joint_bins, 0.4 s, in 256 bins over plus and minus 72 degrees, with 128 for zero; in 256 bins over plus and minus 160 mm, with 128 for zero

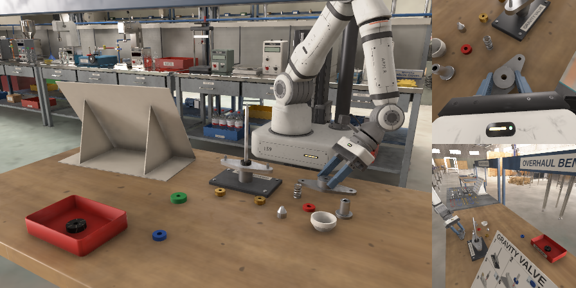R joints -58 33 130 -58 50 158, 371 219 27, 45 -51 -73, -75 -66 0, 47. Torso joints 505. Base. Camera 1275 421 420, -81 -50 -31, -52 85 -1

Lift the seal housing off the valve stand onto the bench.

128 128 128 128 128 128 139 128 128 128 128
